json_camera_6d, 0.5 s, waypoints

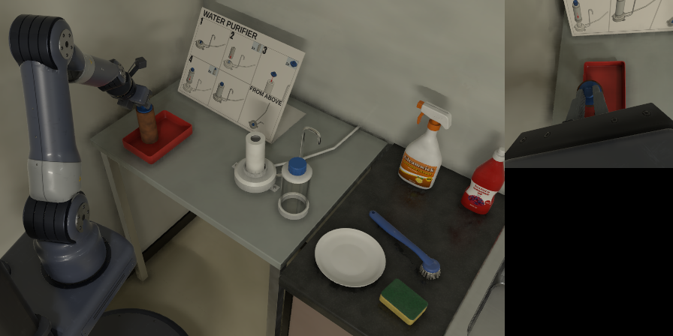R -326 -192 1512, 18 20 96, 93 27 -24, 17. Camera 1109, 1 -69 -72
{"arm": {"position": [-0.326, -0.192, 1.512], "rotation": [0.306, -0.942, 0.140, 0.934, 0.268, -0.236], "gripper": 0.017}}

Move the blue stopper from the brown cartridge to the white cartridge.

{"arm": {"position": [-0.321, -0.207, 1.493], "rotation": [0.311, -0.940, 0.139, 0.931, 0.273, -0.242], "gripper": 0.000}}
